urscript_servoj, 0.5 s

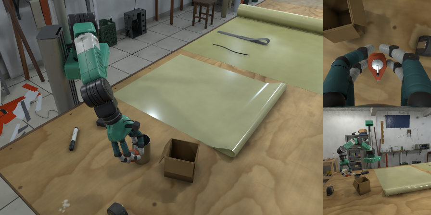R joints 78 59 56 26 53 32, 285 -668 147, 39 -16 -91, -54 -84 -8, 8, tips 18 -12 146, 18 12 146, -18 26 150, -18 -26 150. Torso joints 930. Camera 298 -1273 798, 10 79 -60, 99 -12 1
servoj([1.3696, 1.0247, 0.9841, 0.4505, 0.9300, 0.5529])
rq_move(240)
set_thumb([0.018, -0.012, 0.146])
set_index([0.018, 0.012, 0.146])
set_middle([-0.018, 0.026, 0.150])
set_ring([-0.018, -0.026, 0.150])
set_torso([0.930])

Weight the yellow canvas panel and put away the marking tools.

servoj([1.2728, 1.0641, 0.9176, 0.8484, 0.9693, 0.1005])
set_thumb([0.018, -0.013, 0.146])
set_index([0.018, 0.012, 0.147])
set_middle([-0.018, 0.017, 0.148])
set_ring([-0.018, -0.016, 0.148])
